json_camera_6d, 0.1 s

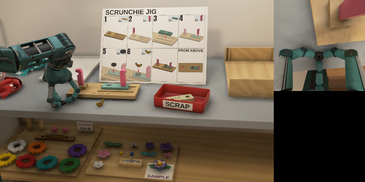R -268 46 1199, 6 90 43, 66 29 -69, 26, tips 0 -22 136, 18 10 136, -19 11 136. Camera 541, -6 -90 -43
{"arm": {"position": [-0.268, 0.046, 1.199], "rotation": [0.747, -0.327, 0.579, 0.663, 0.291, -0.690], "gripper": 0.026, "thumb": [0.000, -0.022, 0.136], "index": [0.018, 0.010, 0.136], "middle": [-0.019, 0.011, 0.136]}}

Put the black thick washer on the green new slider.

{"arm": {"position": [-0.268, 0.046, 1.199], "rotation": [0.746, -0.328, 0.579, 0.663, 0.291, -0.690], "gripper": 0.032, "thumb": [0.000, -0.025, 0.136], "index": [0.021, 0.012, 0.136], "middle": [-0.020, 0.012, 0.136]}}
